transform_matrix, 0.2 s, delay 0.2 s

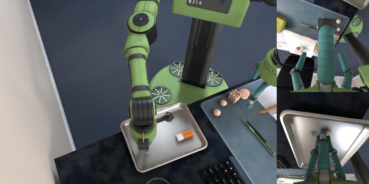R 632 -61 16, 3 1 -100, -14 -99 -2, 12. L 471 226 249, 0 0 -100, 0 -100 0, 102. Camera 940 68 841, -51 -23 -83, -37 93 -3
right matrix: 0.990 -0.140 0.028 0.632 -0.141 -0.990 0.013 -0.061 0.026 -0.017 -1.000 0.016; gripper: 0.012
left matrix: 1.000 0.003 0.001 0.471 0.003 -1.000 -0.001 0.226 0.001 0.001 -1.000 0.249; gripper: 0.102

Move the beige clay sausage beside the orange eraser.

right matrix: 0.989 -0.141 0.037 0.633 -0.141 -0.990 0.012 -0.061 0.035 -0.017 -0.999 0.014; gripper: 0.009
left matrix: 1.000 0.003 0.000 0.472 0.003 -1.000 -0.001 0.226 0.000 0.001 -1.000 0.248
